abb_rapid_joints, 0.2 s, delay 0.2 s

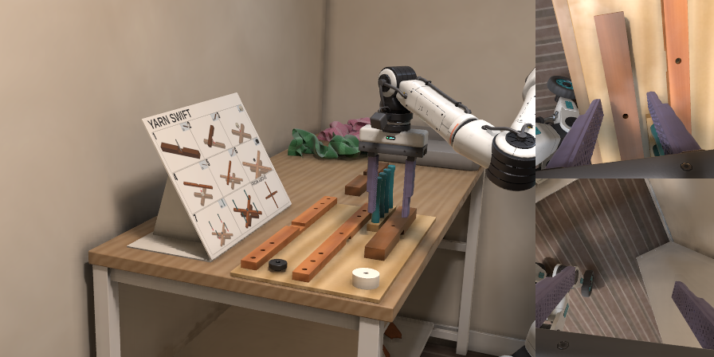R joints -10 121 23 99 122 -95 19, 385 -421 285, 0 0 -100, 0 -100 0, 128. L joints -52 54 68 125 77 -110 125, 205 518 79, 0 0 -100, 82 57 0, 58. Torso joints 305. Base. Camera -863 1502 512, 81 -52 -25, -54 -84 2
T_ROB_R: MoveAbsJ [-10.4,121.0,22.6,98.7,121.8,-94.6,19.1], vmax, fine, tool0;
T_ROB_R: g_MoveTo 128.0;
T_ROB_L: MoveAbsJ [-52.0,53.6,67.9,125.0,77.2,-110.0,125.3], vmax, fine, tool0;
T_ROB_L: g_MoveTo 58.4;
Set_torso [304.7];
Set_base [0.0,0.0,0.0];

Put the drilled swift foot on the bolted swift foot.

T_ROB_R: MoveAbsJ [-10.4,121.0,22.6,98.7,121.8,-94.5,19.1], vmax, fine, tool0;
T_ROB_L: MoveAbsJ [-52.6,52.4,66.3,125.0,75.8,-108.1,124.6], vmax, fine, tool0;
Set_base [-0.2,0.0,0.0];
